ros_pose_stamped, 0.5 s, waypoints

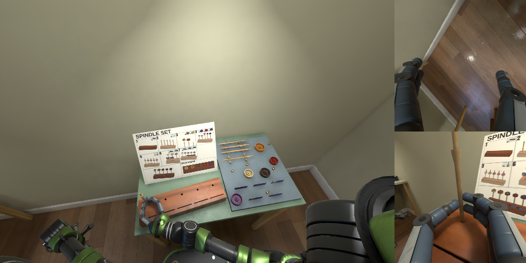R 368 183 905, 84 54 0, 54 -84 2, 4, tips 0 -9 143, 12 12 146, -12 11 146. L 322 558 681, 30 29 -91, -71 -57 -42, 126, tips 0 75 145, 12 -74 147, -12 -74 147. Base. Head -9 49. Camera 109 -10 1657, 65 -10 -75, -15 -99 0
right_pose: {position: {x: 0.3680, y: 0.1834, z: 0.9048}, orientation: {x: -0.677, y: -0.204, z: -0.680, w: 0.194}}
right_gripper: {position: 0.0037}
right_thumb: {thumb_x: 0.0000, thumb_y: -0.0092, thumb_z: 0.1433}
right_index: {index_x: 0.0115, index_y: 0.0117, index_z: 0.1463}
right_middle: {middle_x: -0.0115, middle_y: 0.0115, middle_z: 0.1461}
left_pose: {position: {x: 0.3220, y: 0.5585, z: 0.6806}, orientation: {x: -0.883, y: 0.417, z: -0.075, w: 0.200}}
left_gripper: {position: 0.1261}
left_thumb: {thumb_x: 0.0000, thumb_y: 0.0752, thumb_z: 0.1454}
left_index: {index_x: 0.0115, index_y: -0.0741, index_z: 0.1465}
left_middle: {middle_x: -0.0115, middle_y: -0.0741, middle_z: 0.1465}
base: {forward: 0.0000, left: 0.0000, turn_left: 0.000}
head: {pan: -0.152, tilt: 0.850}

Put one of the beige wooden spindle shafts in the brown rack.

right_pose: {position: {x: 0.3679, y: 0.1833, z: 0.9049}, orientation: {x: -0.677, y: -0.204, z: -0.680, w: 0.194}}
right_gripper: {position: 0.0133}
right_thumb: {thumb_x: 0.0000, thumb_y: -0.0149, thumb_z: 0.1439}
right_index: {index_x: 0.0115, index_y: 0.0167, index_z: 0.1464}
right_middle: {middle_x: -0.0115, middle_y: 0.0155, middle_z: 0.1462}
left_pose: {position: {x: 0.3220, y: 0.5584, z: 0.6806}, orientation: {x: -0.883, y: 0.417, z: -0.075, w: 0.200}}
base: {forward: 0.0000, left: -0.0001, turn_left: 0.000}
